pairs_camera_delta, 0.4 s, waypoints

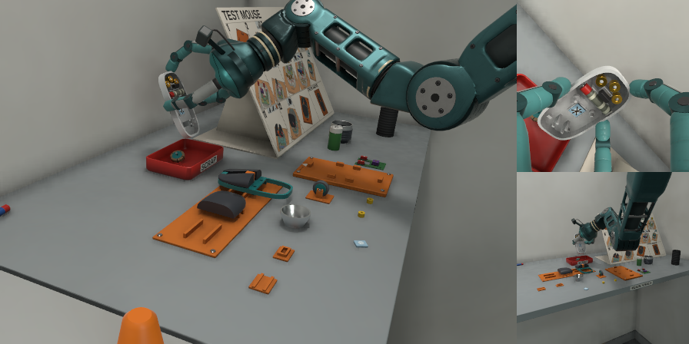R -135 -145 806, -85 25 47, 22 -64 74, 64, tips 0 -48 152, 36 21 153, -27 16 154. Base. Camera 307, 8 -92 -38

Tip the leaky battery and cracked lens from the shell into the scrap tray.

position x=+1 y=+2 z=+0 rotation rx=+0.8 ry=-0.6 rz=+1.5 grip=-14 thumb thumb_x=+0 thumb_y=+12 thumb_z=-2 index index_x=-9 index_y=-6 index_z=-2 middle middle_x=+9 middle_y=-5 middle_z=-3
